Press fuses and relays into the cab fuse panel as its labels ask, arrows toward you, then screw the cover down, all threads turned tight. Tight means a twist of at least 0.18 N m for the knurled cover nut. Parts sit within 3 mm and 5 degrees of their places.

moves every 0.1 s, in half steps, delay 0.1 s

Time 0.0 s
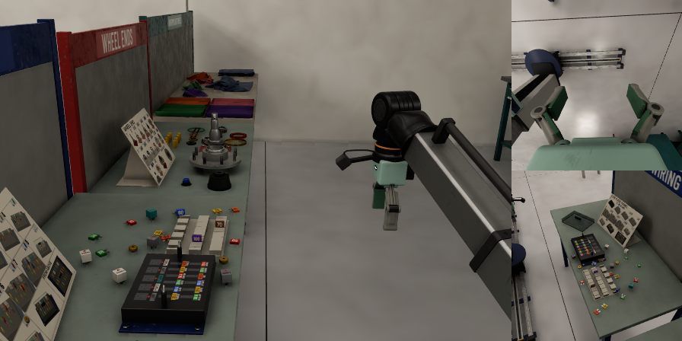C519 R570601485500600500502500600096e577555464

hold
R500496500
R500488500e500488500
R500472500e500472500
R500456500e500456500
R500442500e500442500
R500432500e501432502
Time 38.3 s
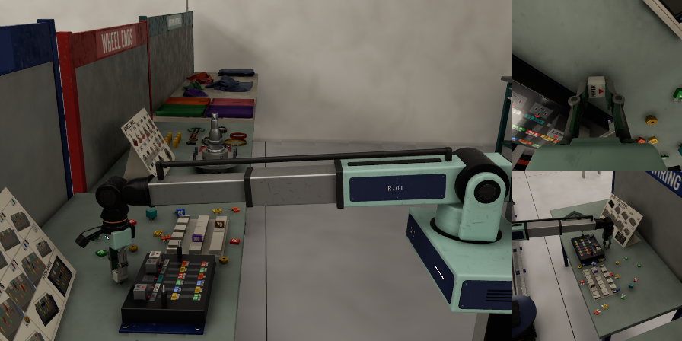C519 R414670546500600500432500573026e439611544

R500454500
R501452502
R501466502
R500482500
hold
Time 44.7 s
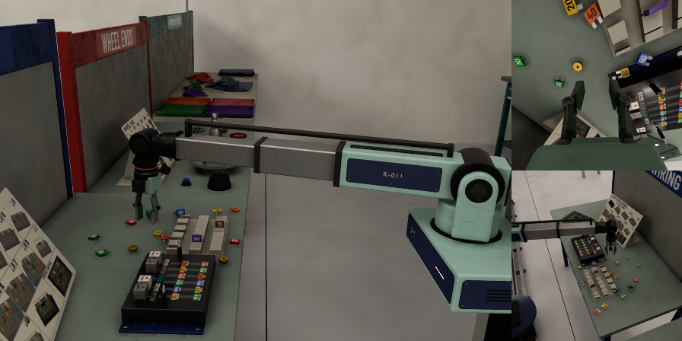C519 R425648590496600501590504457042e452591579

R472512680502530499500
R472516680502530499500
R472522680499528498500
R472528676499526498500
R473534667499524498500
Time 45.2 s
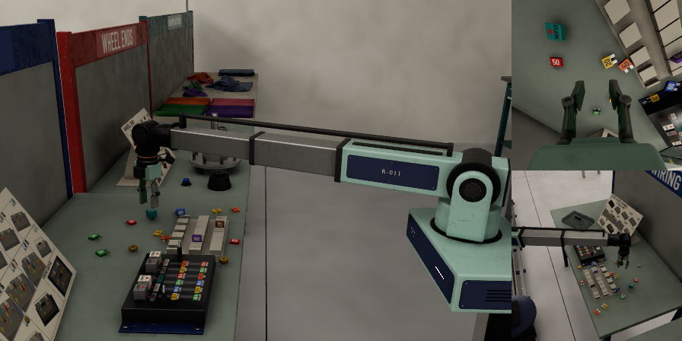C519 R420651625497600501580503440042e444593610

R478540641499520498500
R484544608498516496500
R490540571498510496500
R494528539
hold
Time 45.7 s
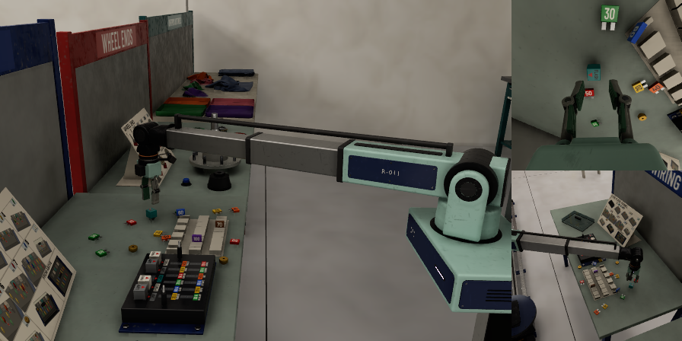C519 R416659649500600500572500431042e438600636

hold
hold
hold
R500514500500502500500
R500526500
R500538500
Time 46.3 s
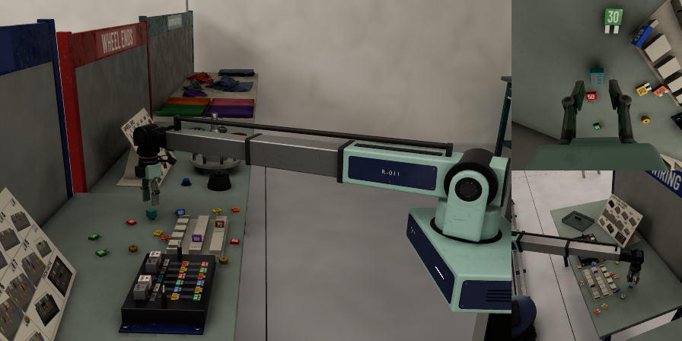C519 R416660650500600500572500430042e437602638

R500542500500502500500
R500542500
R500538500
R500530500
R500520500
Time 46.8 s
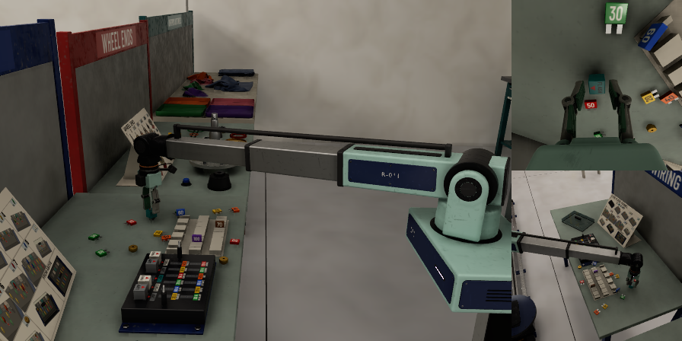C519 R415668650500600500571500430042e437609638

hold
hold
hold
R500500500500500500473
hold
hold
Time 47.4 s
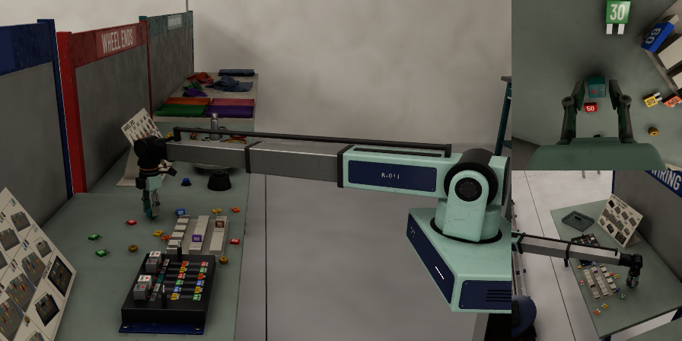C519 R415670650500600500571500430042e437611638

hold
hold
hold
R500496500
R500486500
R500470500
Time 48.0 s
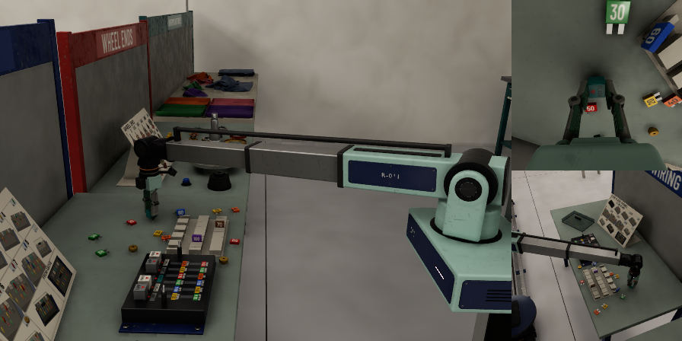C519 R415670650500600500571500430026e437611638

R500452500
R500452500
R500466500
R500484500
hold
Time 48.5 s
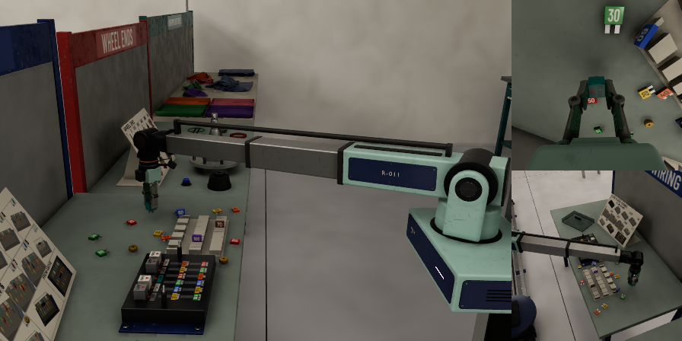C519 R416663650500600500571500430026e437605638

hold
hold
hold
R503464481503496503500
R507430460505486507500
R512402419507456508500
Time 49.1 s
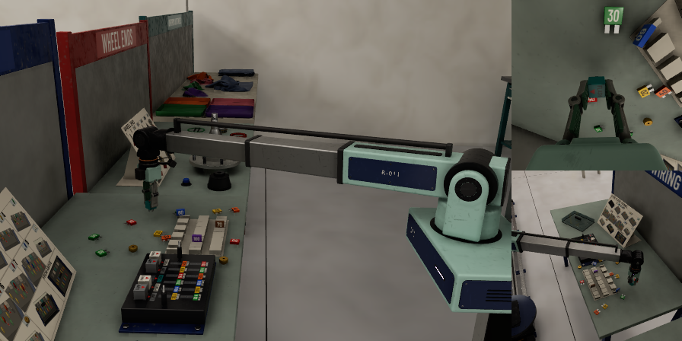C519 R415662650500600500571500430026e437603637

R520398386507420508500
R524412363509388505500
R526424353510366503500
R526440351512354502500
R525450354513348499500
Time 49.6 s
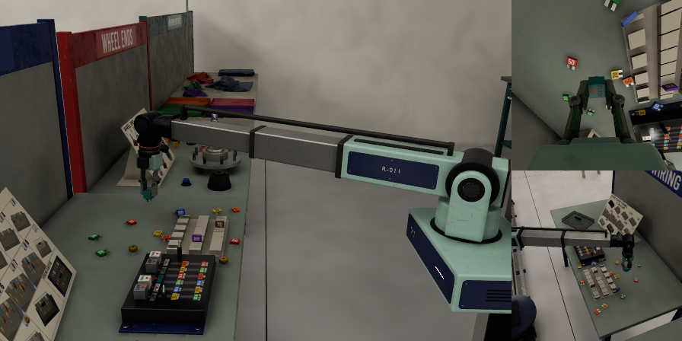C519 R419643629494600504597507476026e445587616

R526462358512346497500
R524468358514346497500
R525474360514346497500
R526480362516346496500
R526486362515346494500
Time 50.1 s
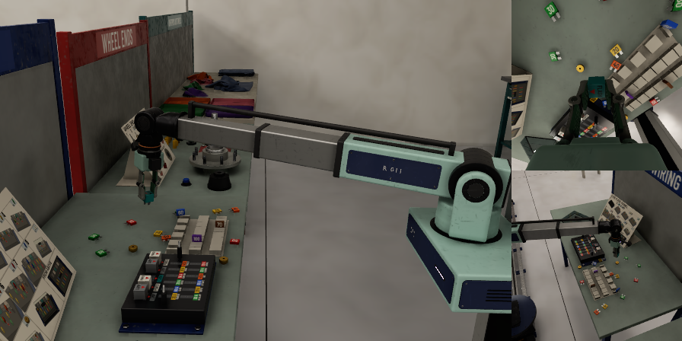C519 R424635600490599505570504572026e453580589

R524490363515346494500
R524496363515346494500
R526502362513346495500
R525510360512344493500
R526518358512346493500
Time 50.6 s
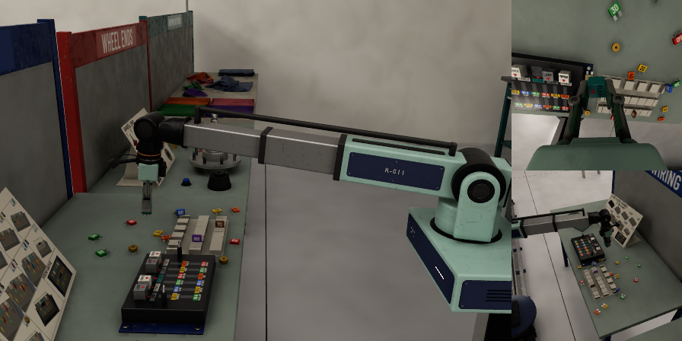C519 R429634573489599504472493596026e459579565

R526534353511346491500
R527550350511352489500
R526574362505376487500
R523594382502408484500
R516598418500444485500
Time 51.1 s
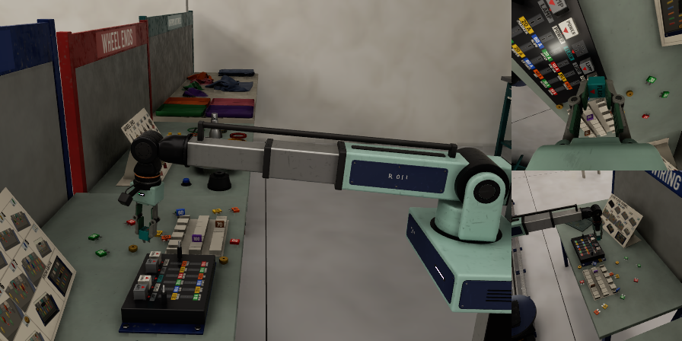C519 R434641545493600502404493527026e463585541

R510590451499472487500
R505562476499488492500
R503534490
hold
hold
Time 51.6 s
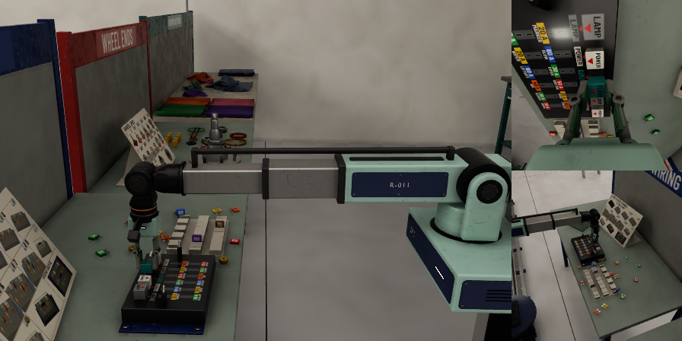C519 R436656534500600501400500502026e461598532

hold
hold
R500504500
R502510499
R502516499
R500520500
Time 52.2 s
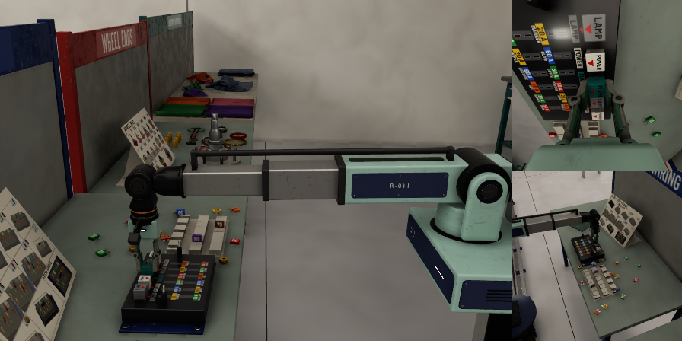C519 R437658534501600501400501502026e461599532

R500520500
R500520500
R500524500
R500528500
R500526500499500498500
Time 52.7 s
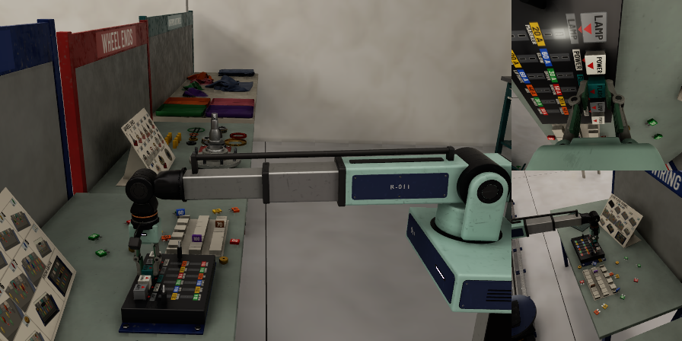C519 R437660534500600501400500502026e461602532

hold
hold
R500506500
R500498500
R500496500
hold
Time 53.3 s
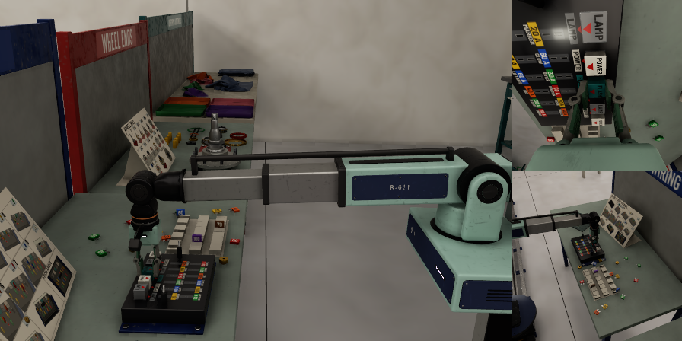C519 R437661534500600501400500502026e461603532

hold
R500496500502500499514
R500496500502500499510
hold
hold
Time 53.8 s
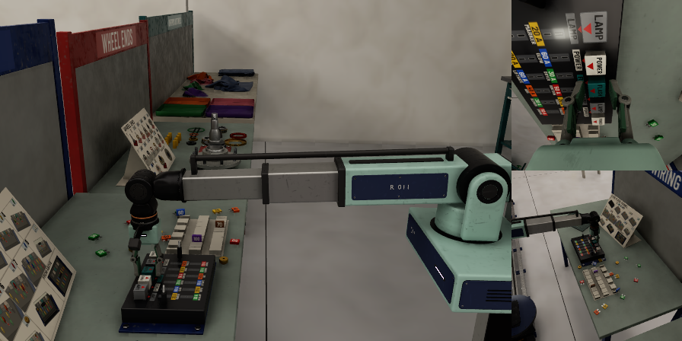C519 R437661534501600501400501502041e461602532

R500496500
R500480500
R503460503
R518434523509502505500
R535416548517506510500
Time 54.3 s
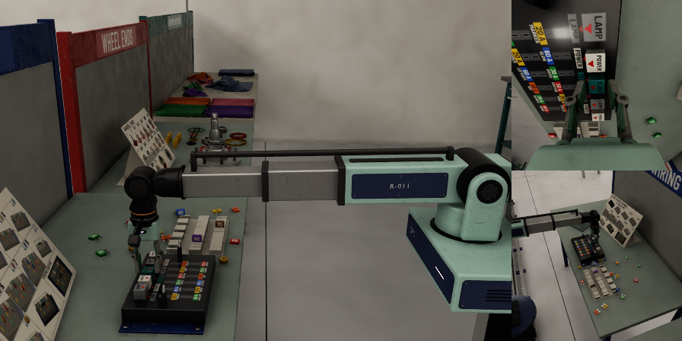C519 R437657534501600501400501502037e461600532

R562424583529508514500
R582446611540512514500
R597474631548512511500
R602492640551512507500
R604504643551512503500
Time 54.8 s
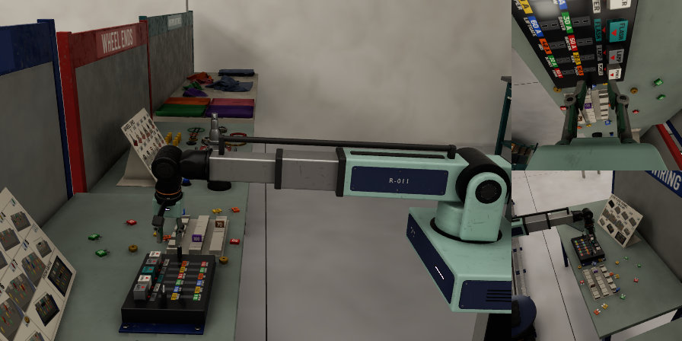C519 R450646552494597524401492507037e476591536

R605514641552512500500
R605524641552512496500
R604530639552510494500
R604540639550508490500
R601548636547508487500
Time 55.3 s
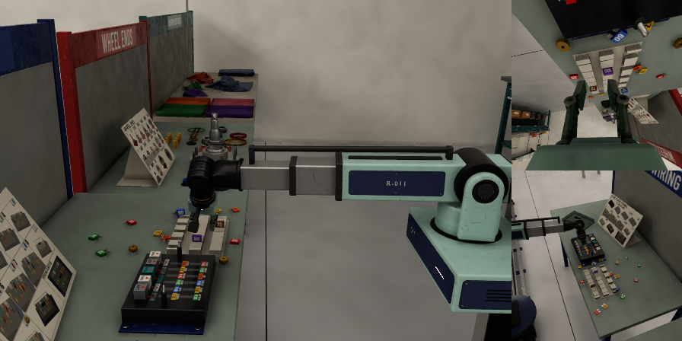C519 R471649580497583555401489511037e495599544

R595560626543506483500
R584568610536504481500
R565572584527502480500
R544568555517502484500
R525550531
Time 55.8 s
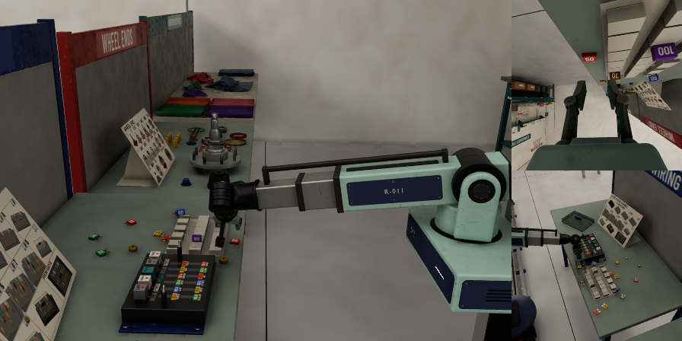C519 R487661603507567574401497513037e507617554

hold
R504512505501500497500
hold
hold
hold
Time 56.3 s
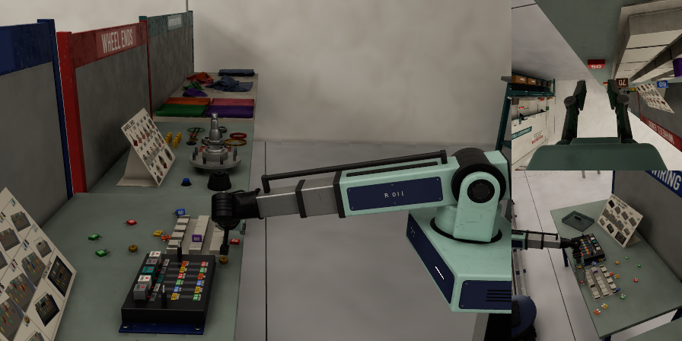C519 R489666605510564576401500513037e507623556

R500514500500504500497
R499526498500508500500
R499538498
R500540500
R500534500
R500524500
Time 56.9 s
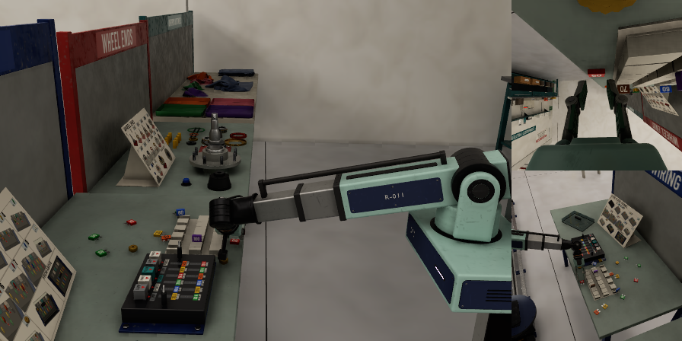C519 R489671605512564576401500516034e506628556

R500516500
hold
hold
R500500500500500500482
hold
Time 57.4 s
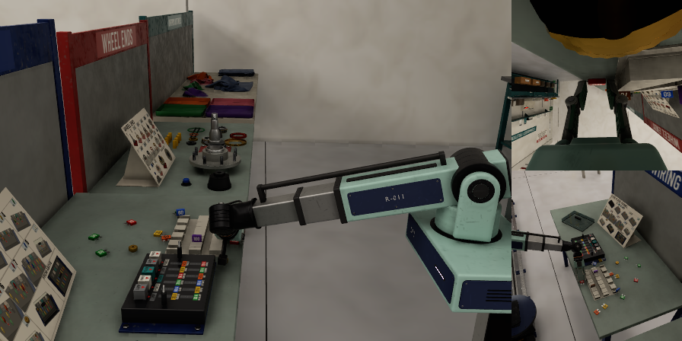C519 R489674605513564576401500516034e506631556

hold
hold
hold
hold
hold
R500490500
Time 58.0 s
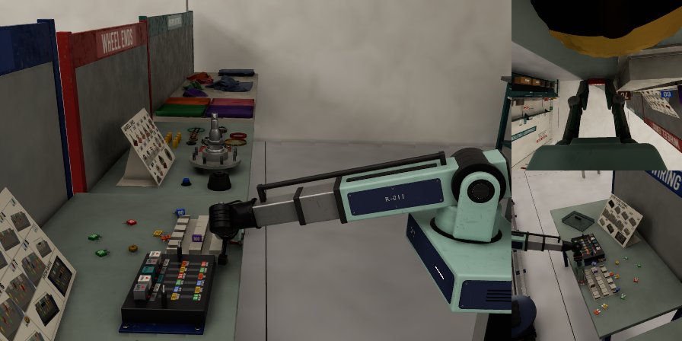C519 R489674605513564576401500516027e506630556

R500480500
R500462500
R500450500
R500458500
R500474500
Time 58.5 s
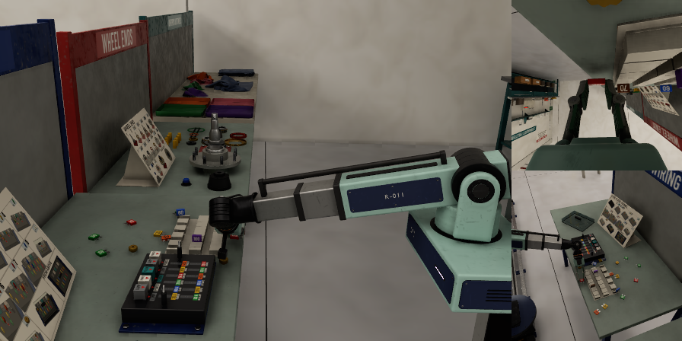C519 R489668605513564576401500516027e506626556

hold
hold
hold
hold
R490468480483502507500
R476440456462506513500
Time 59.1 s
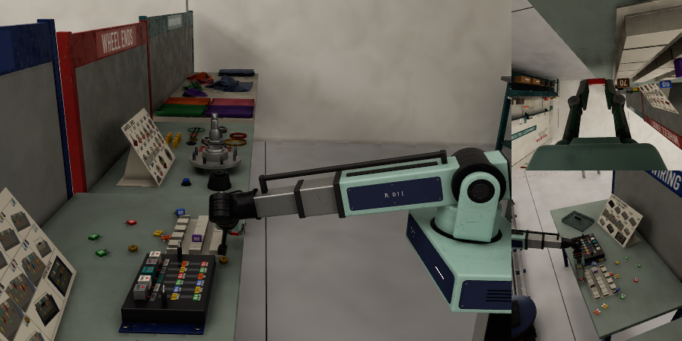C519 R489666605513564576401500516027e506624556

R458424418428508519500
R440430384396506521500
R425446358372498520500
R417460344359488519500
R413476339350478518500
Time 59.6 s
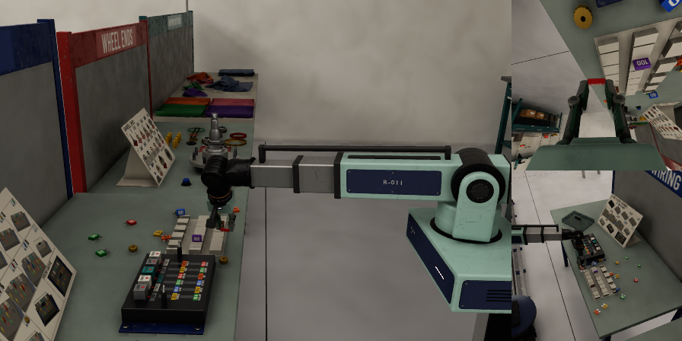C519 R482655589507593537402499521027e502601562

R413490341346472520500
R427508368365474518500
R445524403396480515500
R468524442435488509500
R484518472465494504500
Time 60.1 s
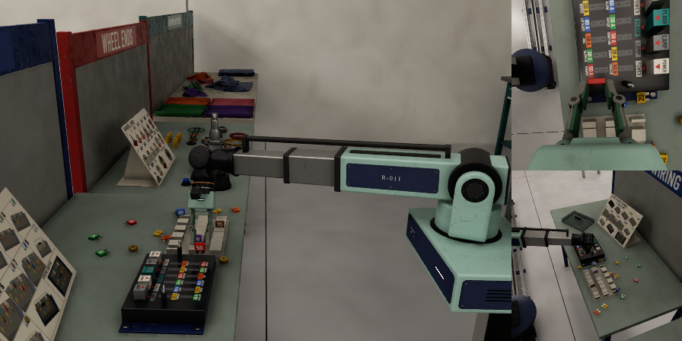C519 R467655561498586448400501505027e491604581

hold
R498504496
hold
hold
R500506500
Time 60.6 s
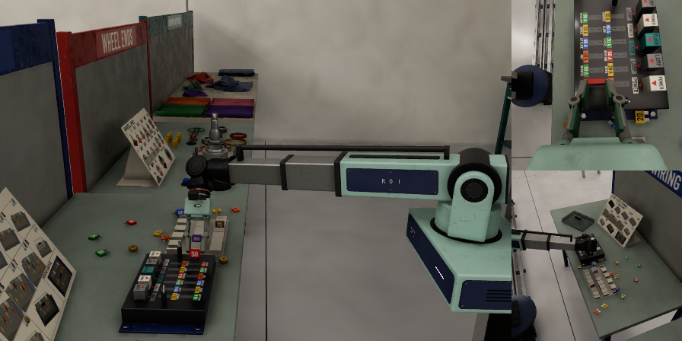C519 R465657557499577436400500502027e488610584

R500512500
R500520500
R500522500
R500522500
R500522500
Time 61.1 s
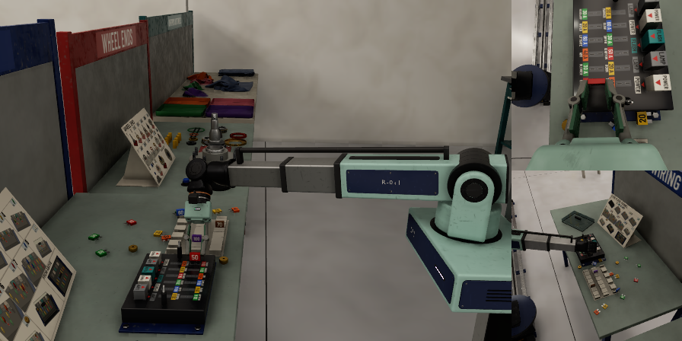C519 R465659557499577436400500502027e488612584

R499526498
R500526500
R499524498
hold
hold
